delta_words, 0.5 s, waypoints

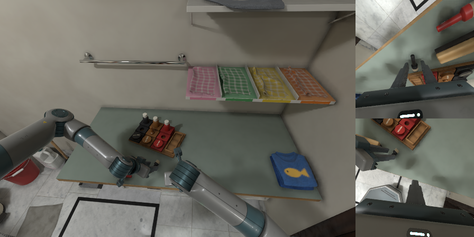R -1 687 313, -3 93 37, 100 0 7, 0. L -160 801 444, 31 83 47, -84 0 55, 42. Base. Camera 834, -2 71 71, 100 3 0

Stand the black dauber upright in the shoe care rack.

R left 1 tipaway 0 L down 14 tipaway 0 B500500500
